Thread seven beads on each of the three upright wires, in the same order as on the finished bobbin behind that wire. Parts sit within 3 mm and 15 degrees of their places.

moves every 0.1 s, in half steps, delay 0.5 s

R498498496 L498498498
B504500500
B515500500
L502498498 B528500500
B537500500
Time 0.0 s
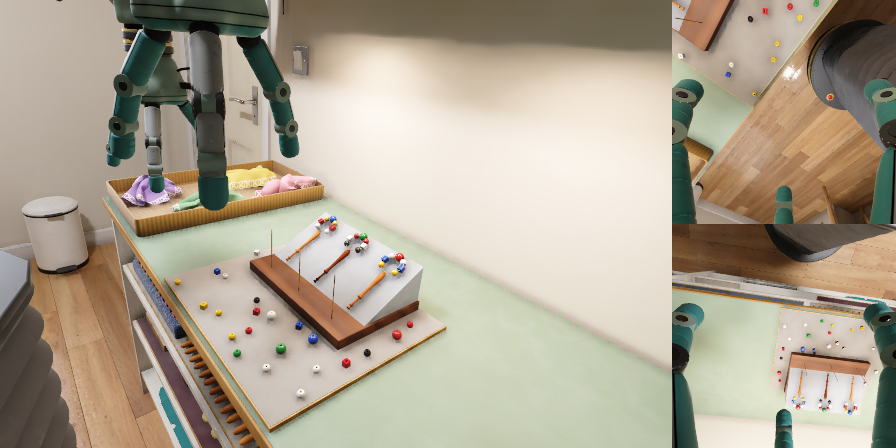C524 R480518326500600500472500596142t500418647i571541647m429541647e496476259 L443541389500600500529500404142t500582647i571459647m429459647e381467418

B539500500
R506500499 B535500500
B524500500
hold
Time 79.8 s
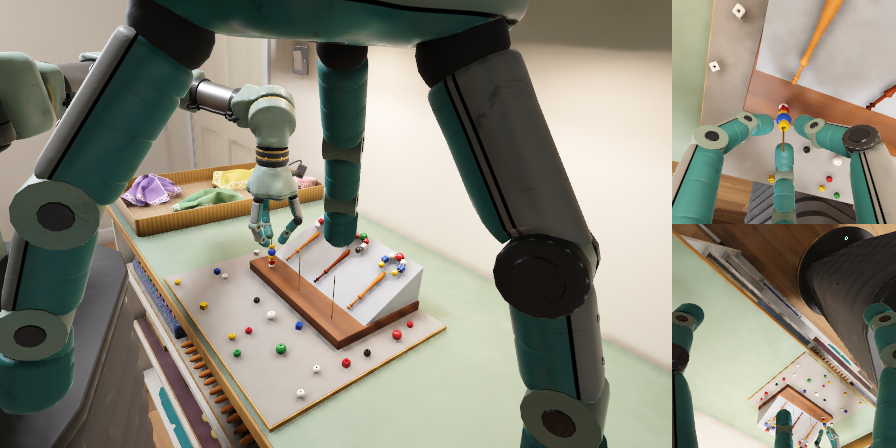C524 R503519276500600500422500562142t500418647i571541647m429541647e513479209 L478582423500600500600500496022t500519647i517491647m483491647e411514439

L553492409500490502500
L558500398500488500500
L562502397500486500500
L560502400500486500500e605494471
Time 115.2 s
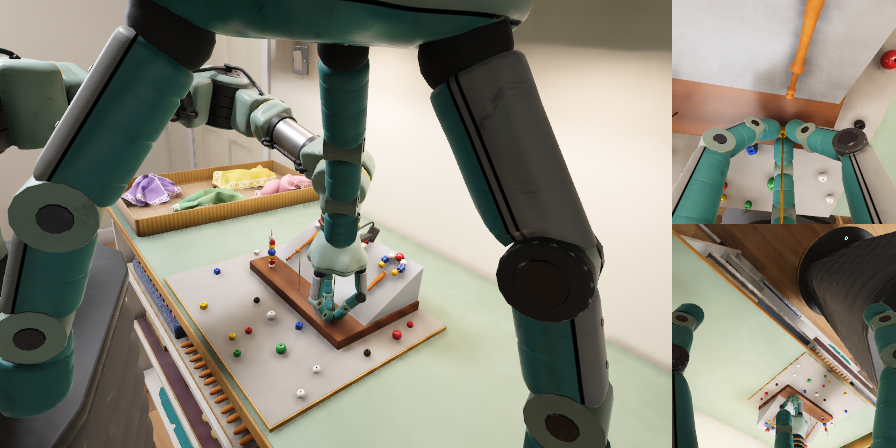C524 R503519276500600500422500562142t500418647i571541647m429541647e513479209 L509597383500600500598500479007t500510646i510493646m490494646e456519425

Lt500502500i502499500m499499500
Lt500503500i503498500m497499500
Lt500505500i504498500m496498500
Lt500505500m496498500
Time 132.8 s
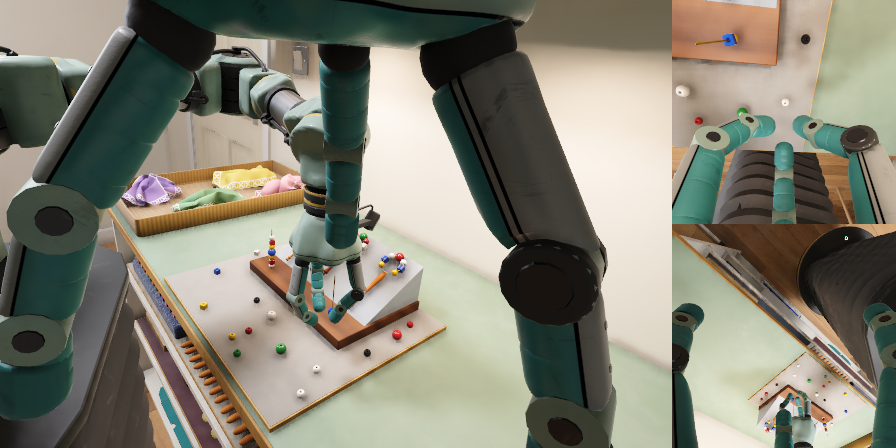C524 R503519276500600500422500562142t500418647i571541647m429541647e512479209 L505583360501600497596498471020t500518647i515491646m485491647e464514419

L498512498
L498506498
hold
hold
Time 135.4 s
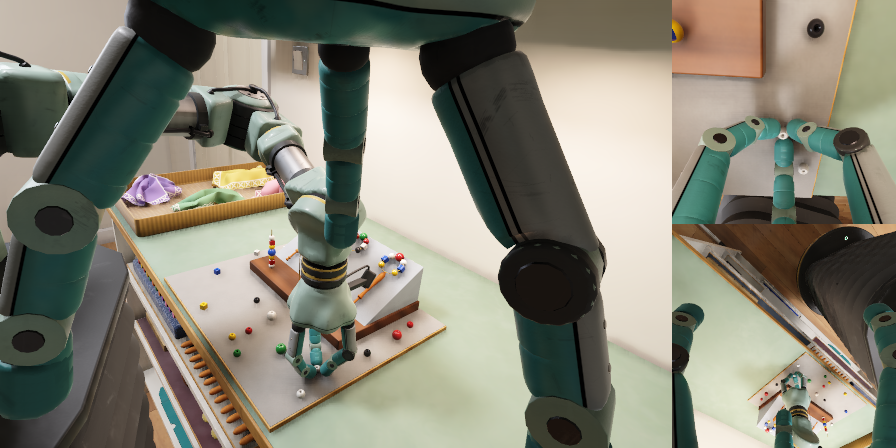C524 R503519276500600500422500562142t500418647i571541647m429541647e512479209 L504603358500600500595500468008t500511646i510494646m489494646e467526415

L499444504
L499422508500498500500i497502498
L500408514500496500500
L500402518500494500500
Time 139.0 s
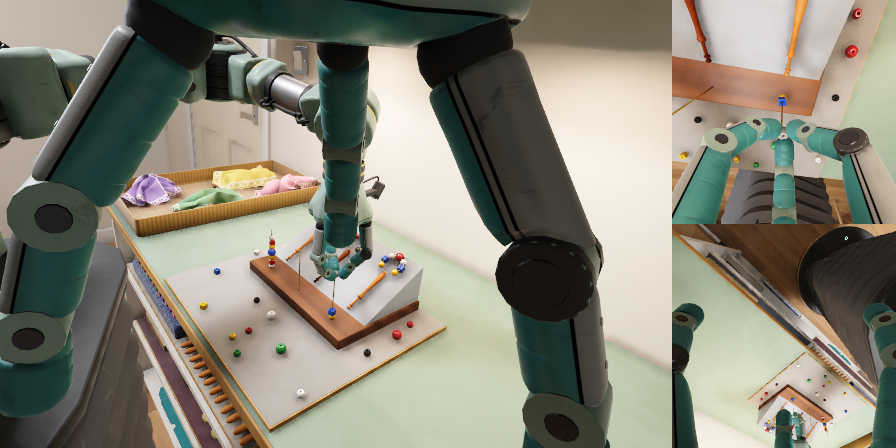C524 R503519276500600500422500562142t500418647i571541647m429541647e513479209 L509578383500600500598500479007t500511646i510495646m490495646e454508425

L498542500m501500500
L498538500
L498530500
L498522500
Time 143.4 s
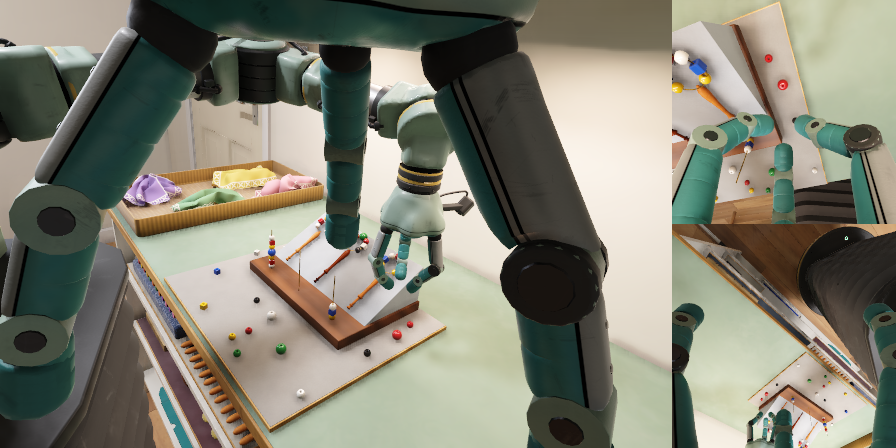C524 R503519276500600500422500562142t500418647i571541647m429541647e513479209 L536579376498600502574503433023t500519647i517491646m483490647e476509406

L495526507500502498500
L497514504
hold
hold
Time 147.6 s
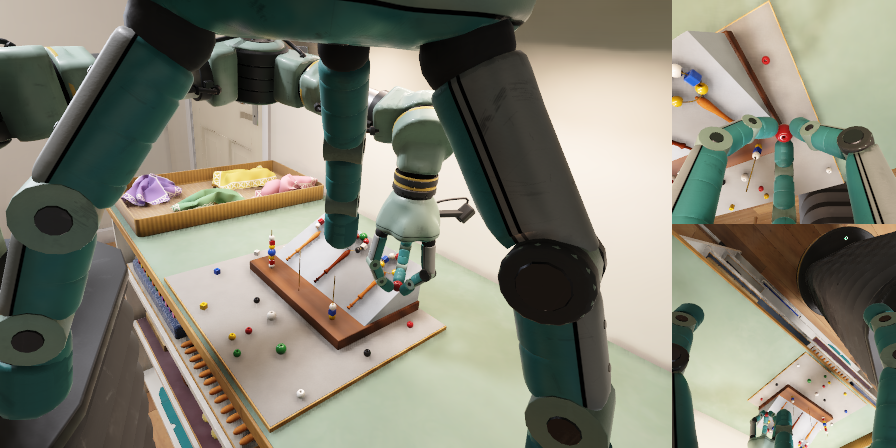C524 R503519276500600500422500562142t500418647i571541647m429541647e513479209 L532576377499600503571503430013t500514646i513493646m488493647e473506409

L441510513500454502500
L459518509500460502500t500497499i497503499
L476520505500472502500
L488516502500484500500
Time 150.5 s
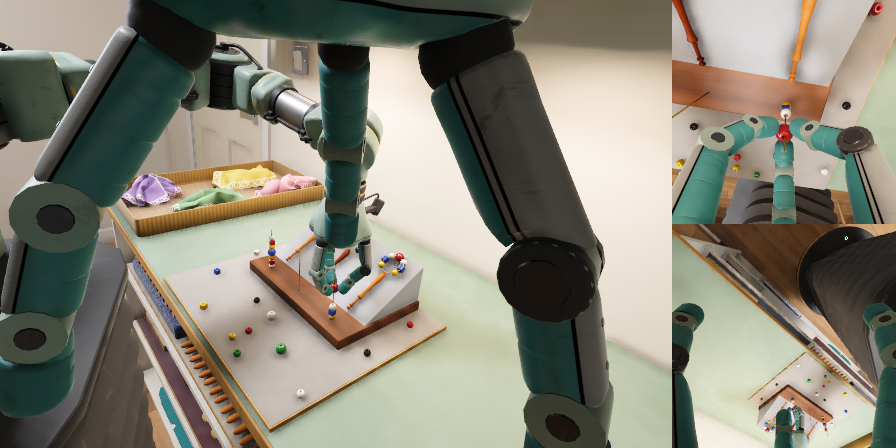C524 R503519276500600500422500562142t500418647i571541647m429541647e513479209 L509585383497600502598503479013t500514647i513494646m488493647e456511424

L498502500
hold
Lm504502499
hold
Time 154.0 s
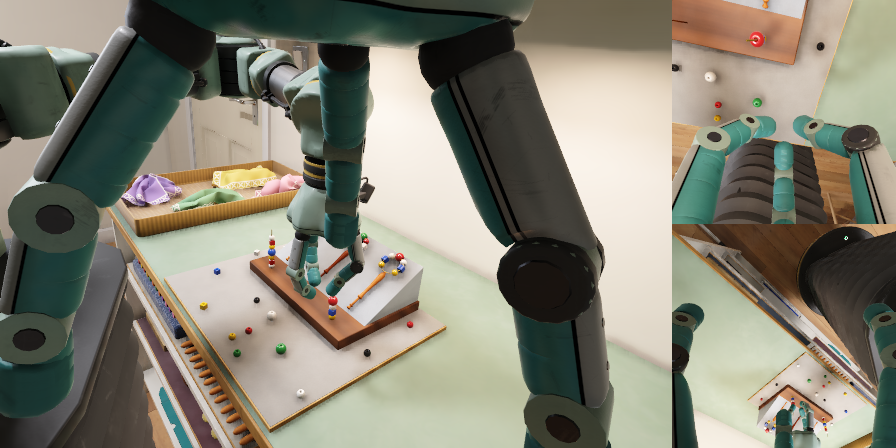C524 R503519276500600500422500562142t500418647i571541647m429541647e513479209 L502572361498600501598502483019t500518647i515491647m485491646e462506419

L495586493500496498500
L498572496
L500556498500498498500
L500538498
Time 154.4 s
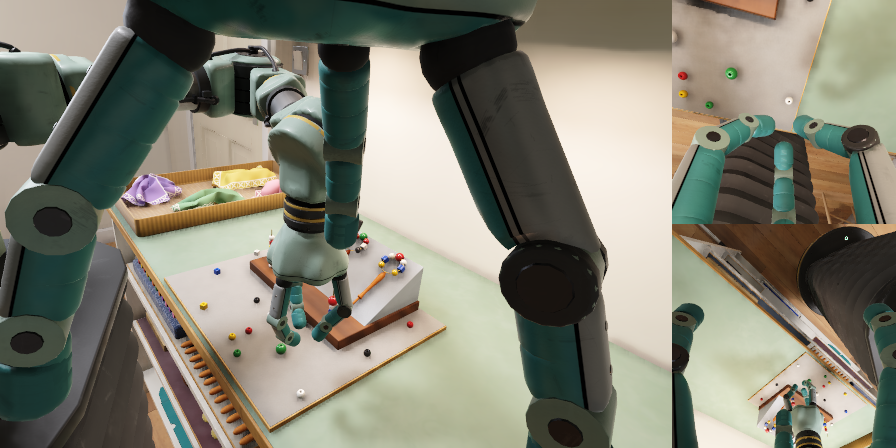C524 R503519276500600500422500562142t500418647i571541647m429541647e513479209 L499584348499600501599501485020t500518647i515491647m485491647e472515411

L500524500
L498512500
hold
hold
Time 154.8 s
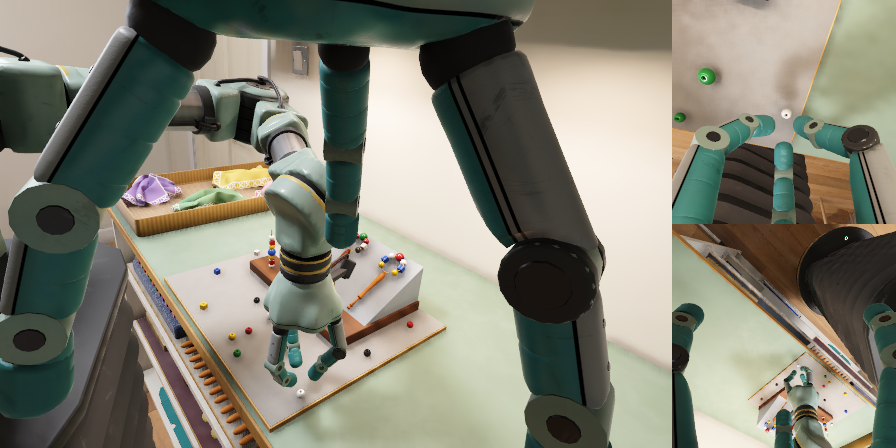C524 R503519276500600500422500562142t500418647i571541647m429541647e513479209 L499595347499600500599501487020t500518647i515491647m485491647e473522410

hold
L500502500
L502506500
L502510500
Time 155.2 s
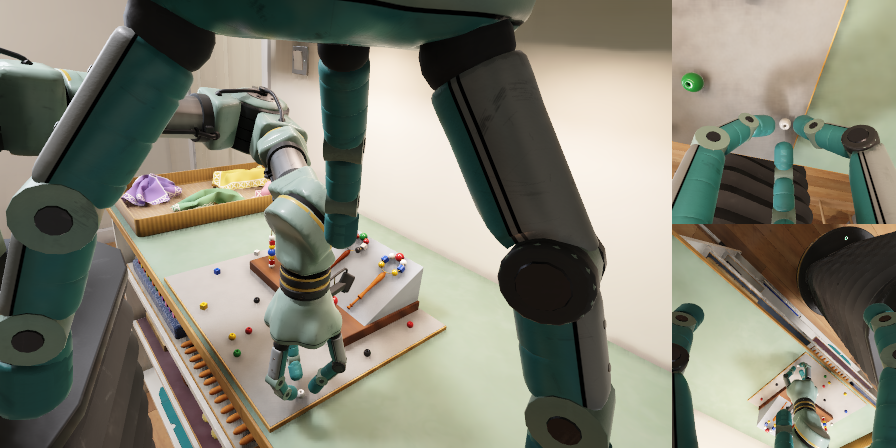C524 R503519276500600500422500562142t500418647i571541647m429541647e513479209 L499600347500600500599500487020t500518647i515491647m485491647e472526410

L500512502
L498512502
L498512502
L498508500
L498506500
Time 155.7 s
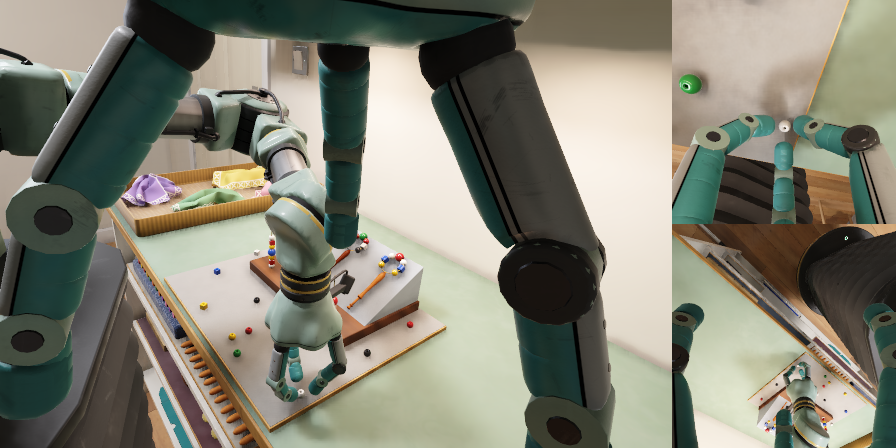C524 R503519276500600500422500562142t500418647i571541647m429541647e513479209 L499601347500600500599500487020t500518647i515491647m485491647e473527410

hold
Lt500496500i496502500m504503500
Lt500495500
Lt500495500i495503500m504503500
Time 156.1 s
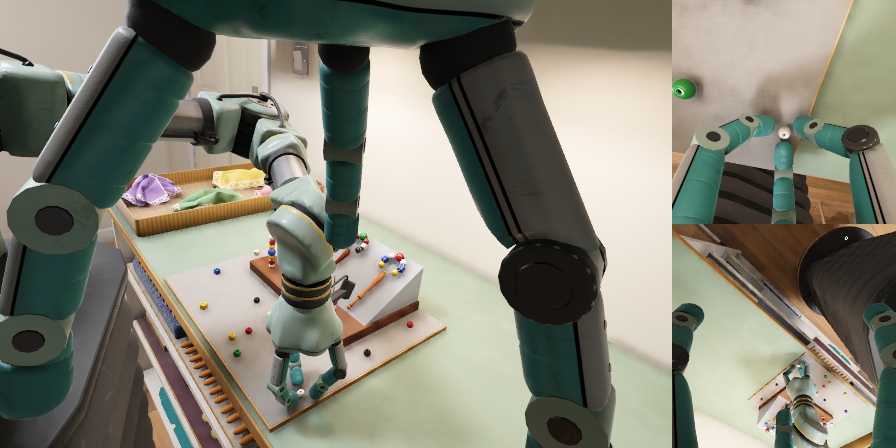C524 R503519276500600500422500562142t500418647i571541647m429541647e513479209 L499603347500600500599500487020t500518647i515491647m485491647e472528410

Lt500497498i496502498m504502498
Lt500496499i495503498m505503498
Lt500497499
hold
hold
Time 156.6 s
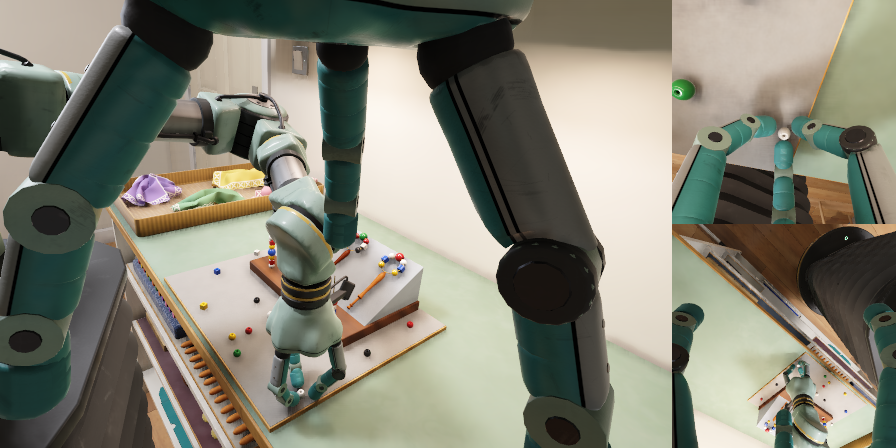C524 R503519276500600500422500562142t500418647i571541647m429541647e513479209 L499603347500600500599500487015t500515647i513492647m487492647e472528410

hold
L498494500
L498484500
L498466500
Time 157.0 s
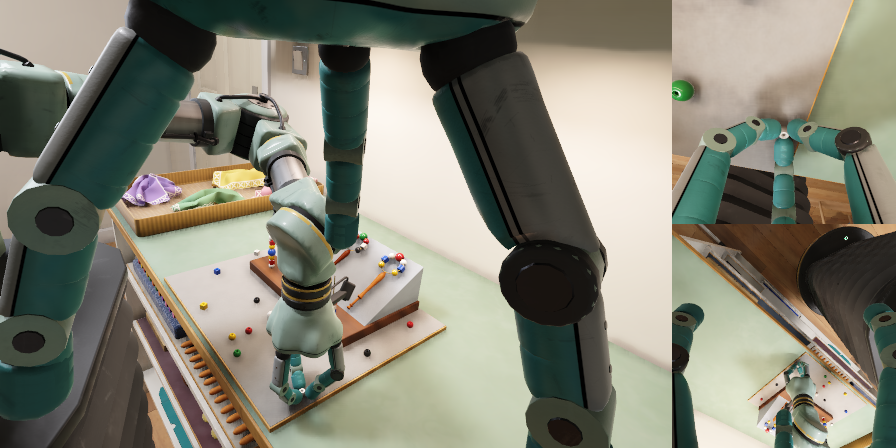C524 R503519276500600500422500562142t500418647i571541647m429541647e513479209 L500603347500600500599500487007t500512646i510494646m490494646e472528410

L498448502
L500430512t500498499
L503416526500502500500
L509410541500504500500
L513410553
L515412559500504500500
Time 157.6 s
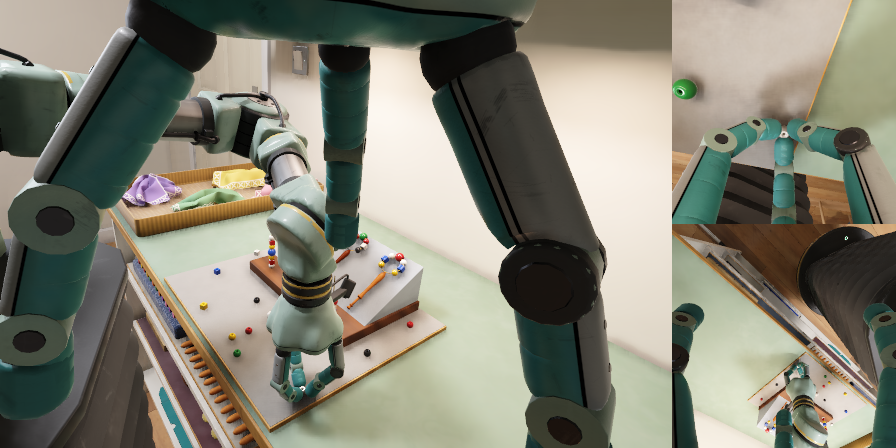C524 R503519276500600500422500562142t500418647i571541647m429541647e513479209 L500601347500600500599500487007t500512646i510494646m490494646e472526410

L516418566500504500500
L517430574500506500500
L520444582500506500500
L523464588500506500500
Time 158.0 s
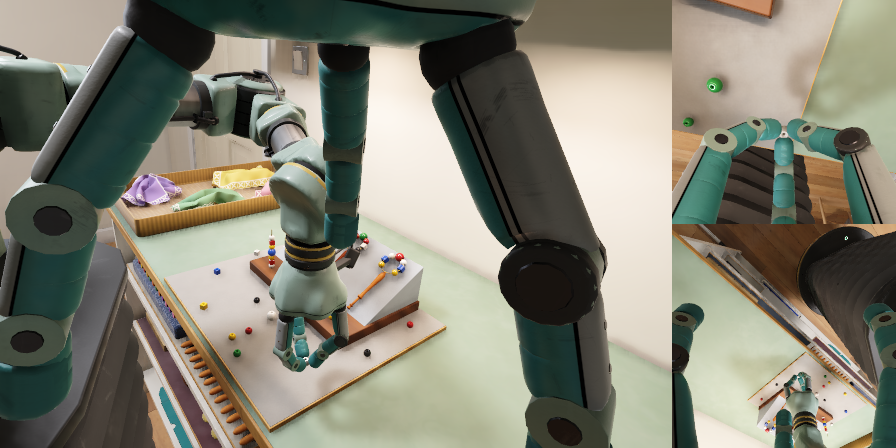C524 R503519276500600500422500562142t500418647i571541647m429541647e513479209 L501588351500600500599500486007t500512646i510494646m490494646e469516414

L523478588
L520490582500504500500
L517496572500504500500m503501499
L513506557502504500500
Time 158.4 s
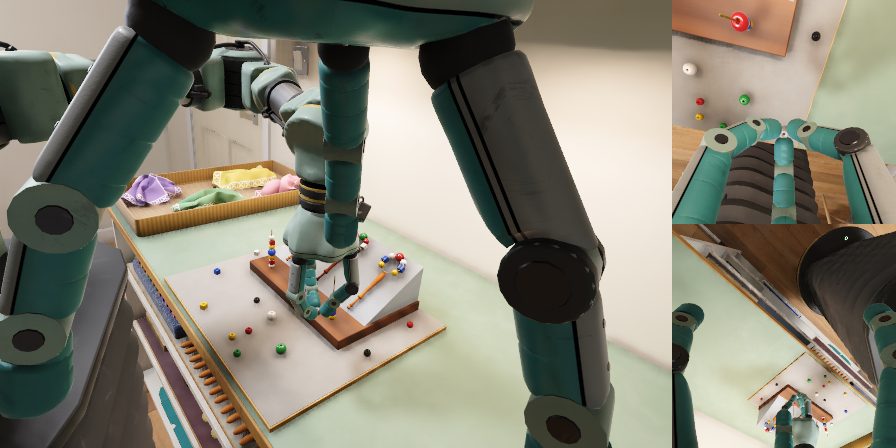C524 R503519276500600500422500562142t500418647i571541647m429541647e513479209 L504576362500600500599500483007t500512646i510494646m490494646e462508420

L510516543502504500500
L505516526
L500514514
hold
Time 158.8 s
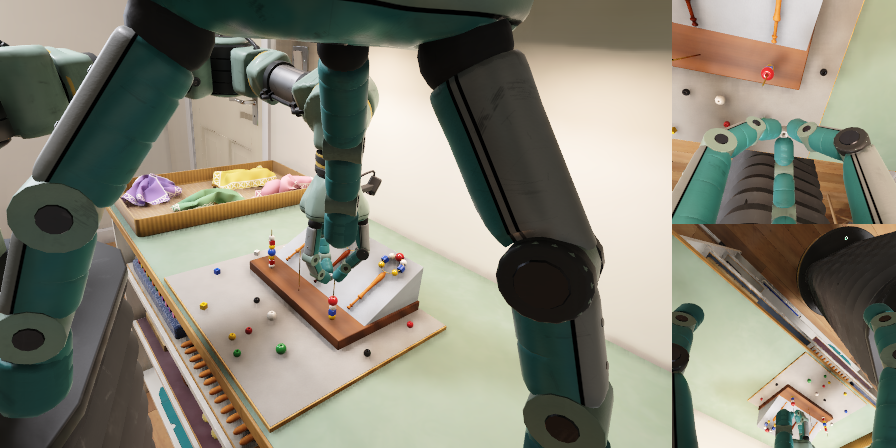C524 R503519276500600500422500562142t500418647i571541647m429541647e513479209 L507572375500600500598500481007t500512646i510494646m490494646e457506423

L496504502
hold
hold
hold
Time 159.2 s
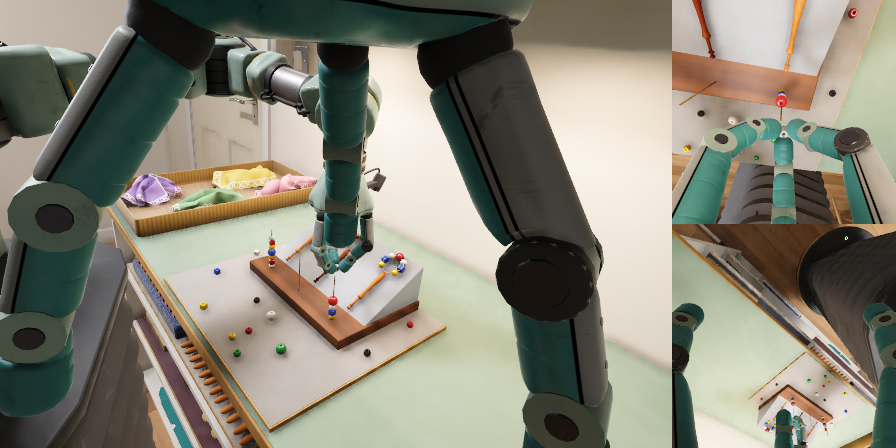C524 R503519276500600500422500562142t500418647i571541647m429541647e513479209 L509574383500600500598500479007t500512646i510494646m491494646e454507425

L498498496
hold
L497500494
hold
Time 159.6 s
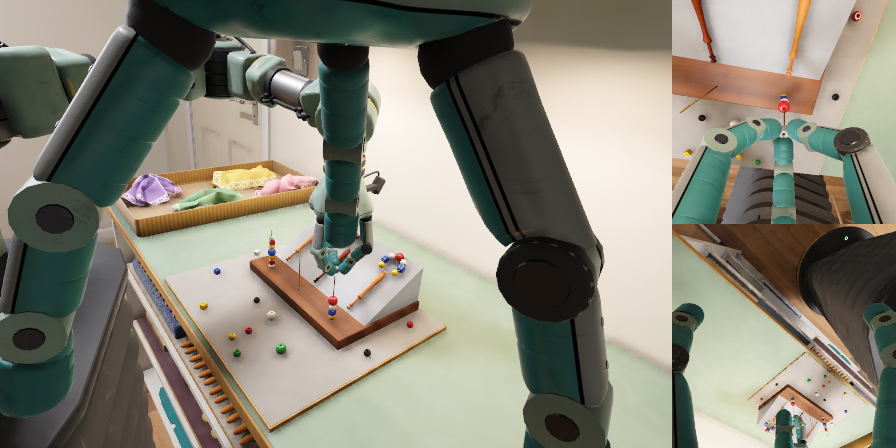C524 R503519276500600500422500562142t500418647i571541647m429541647e513479209 L509576384500600500598500479007t500512646i510494646m491494646e454507426

L498502496
L498504498i497501499
L496506499
L496508499
L498512498
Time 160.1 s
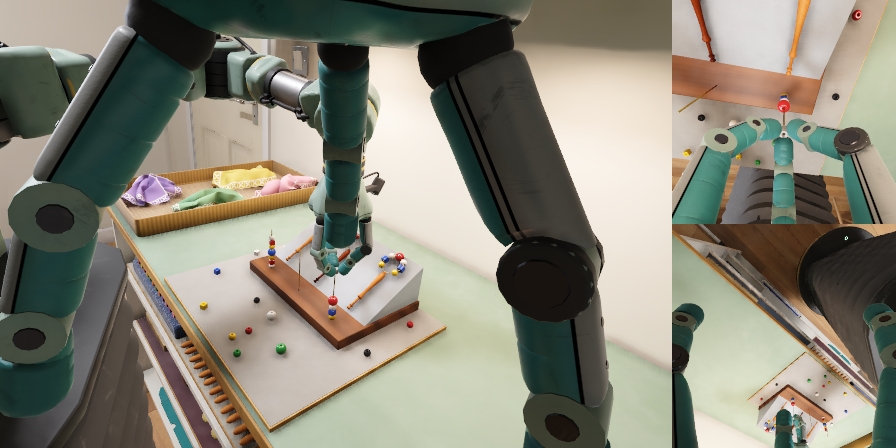C524 R503519276500600500422500562142t500418647i571541647m429541647e513479209 L509576383500600500598500479007t500512646i510494646m491494646e454508426

L498516498
L498522500
L500528500i497501498
L500532500
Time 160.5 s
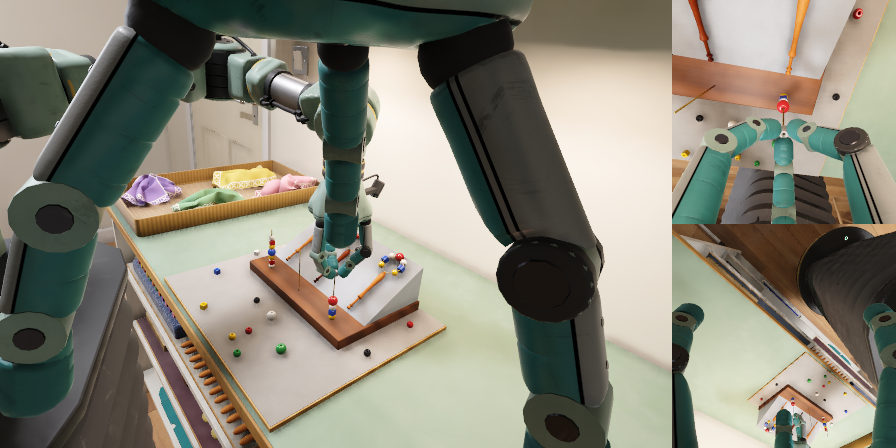C524 R503519276500600500422500562142t500418647i571541647m429541647e513479209 L509577383500600500598500479007t500512646i510494646m491494646e454508426

L498532498
L498528498
L498520498
hold
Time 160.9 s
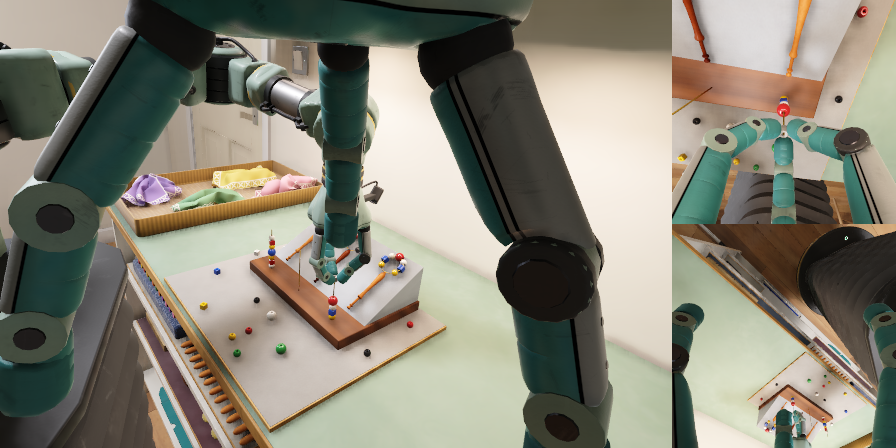C524 R503519276500600500422500562142t500418647i571541647m429541647e513479209 L509581383500600500598500479007t500512646i510494646m491494646e454510426

hold
hold
hold
Lt500499499i499501499m501501499
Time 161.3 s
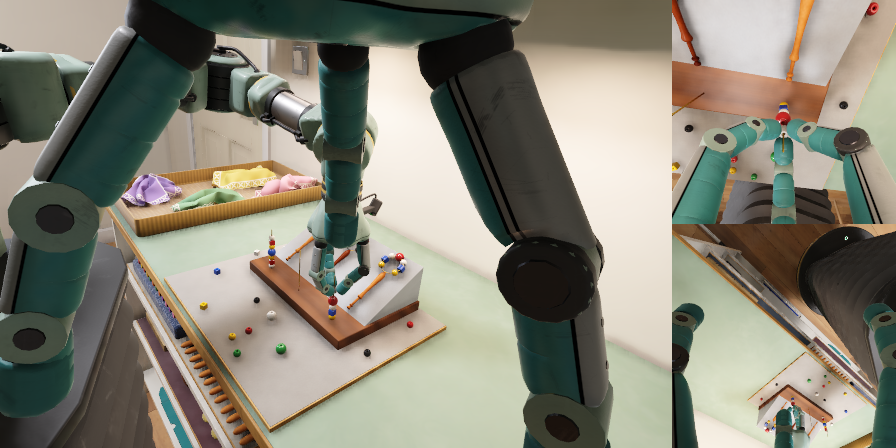C524 R503519276500600500422500562142t500418647i571541647m429541647e513479209 L509585383500600500598500479007t500512646i510494646m491494646e454513426

Lt500501500i499500500m500500501
Lt500502500i501499500m499499500
Lt500503500i502498500m497498500
Lt500504500i504498500m496498499
Lt500504500i504498500m495497500
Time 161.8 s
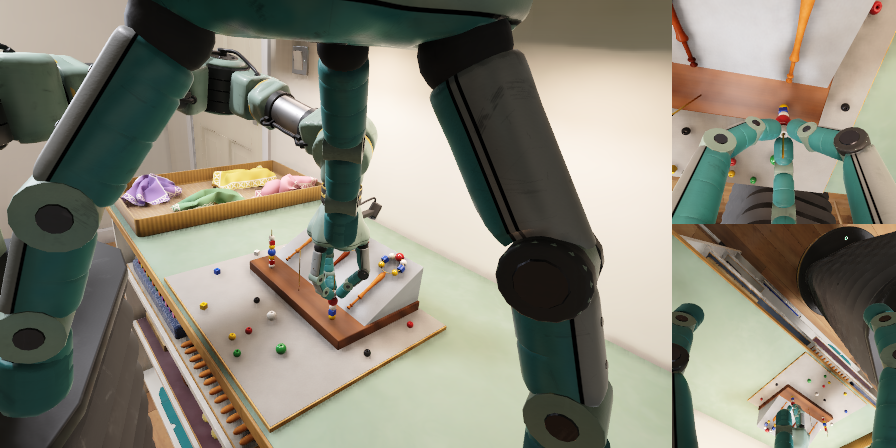C524 R503519276500600500422500562142t500418647i571541647m429541647e513479209 L509586383500600500598500479007t500512646i510494646m491494646e455514425

L498498500t500504500i504498500m496498500
Lt500503501i503499501m497498501
Li502499501
hold
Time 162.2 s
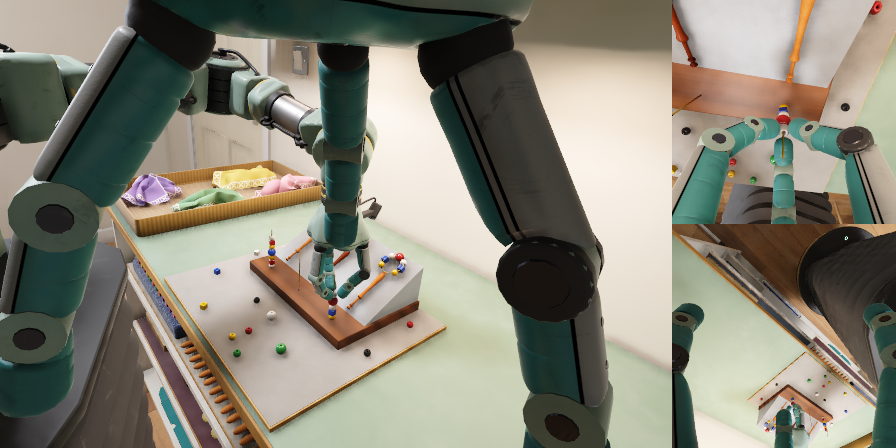C524 R503519276500600500422500562142t500418647i571541647m429541647e513479209 L509586383500600500598500479011t500514646i511493646m489493646e455514425

Lm499500500
hold
hold
L500492498
L500488498
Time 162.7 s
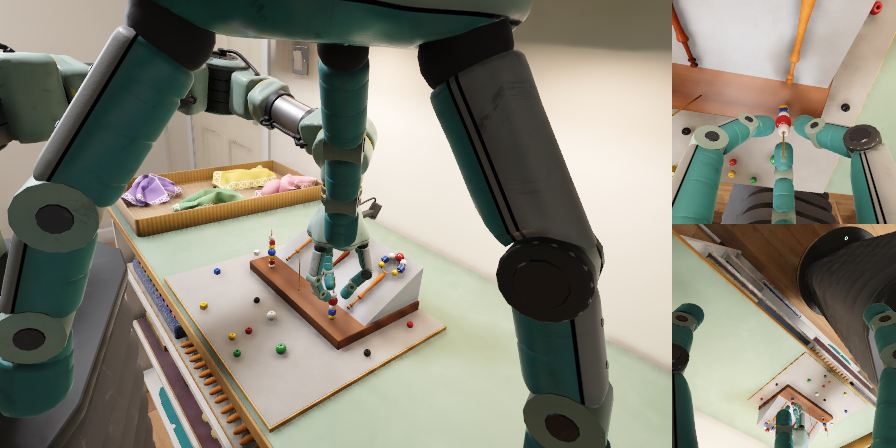C524 R503519276500600500422500562142t500418647i571541647m429541647e513479209 L509587383500600500598500479022t500519647i516491647m484491647e455514426

L499478496
L498468496
L498456496
L498446498
L490436503
L477432513
L455446530
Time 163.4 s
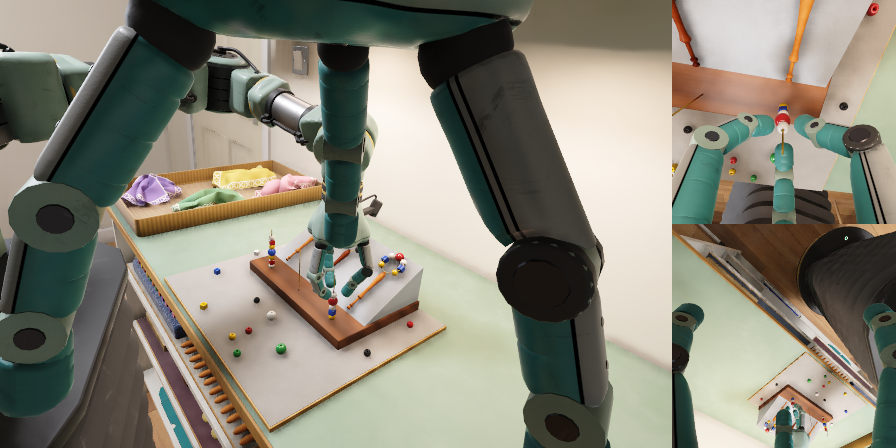C524 R503519276500600500422500562142t500418647i571541647m429541647e513479209 L509584383500600500598500479022t500519647i516491647m484491647e455512425

L431468545
L412486555
L401494559500498500500
L397500561
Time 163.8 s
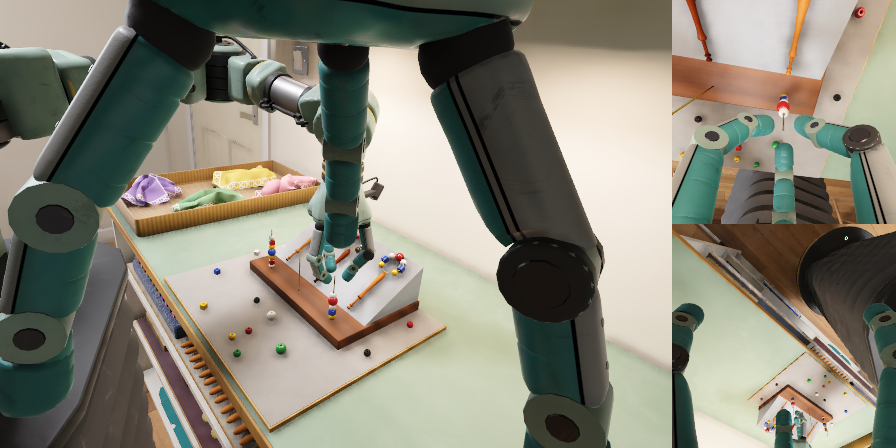C524 R503519276500600500422500562142t500418647i571541647m429541647e513479209 L508575384500600500598500479022t500519647i516491647m484491647e453507426

L397504563
L397504565
L400502567
L402500567500498502500
